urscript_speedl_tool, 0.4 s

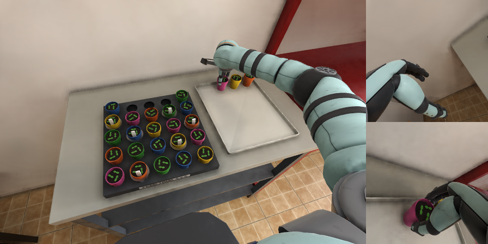R 190 491 623, 0 100 0, 49 0 87, 43, tips 13 11 104, 18 67 105, 3 67 105. L -453 288 191, 0 100 0, 54 0 -84, 68, tips 13 1 105, 18 -80 106, 3 -80 106. Base. Head -18 48. Camera 551, 2 79 61, 100 -2 0

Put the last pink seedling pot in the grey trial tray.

speedl(in_tool([0.004, -0.006, -0.117, 0.00, 0.00, 0.00]), a=5) # right
rq_move(165) # right
set_thumb([0.000, 0.000, 0.000]) # right
set_index([0.000, 0.000, 0.000]) # right
set_middle([0.000, 0.000, 0.000]) # right
speedl(in_tool([0.000, 0.000, 0.000, 0.00, 0.00, 0.00]), a=5) # left
rq_move(37) # left
set_thumb([0.000, 0.000, 0.000]) # left
set_index([0.000, 0.000, 0.000]) # left
set_middle([0.000, 0.000, 0.000]) # left
set_base([0.000, 0.000, 0.000])
set_head([0.00, 0.00])
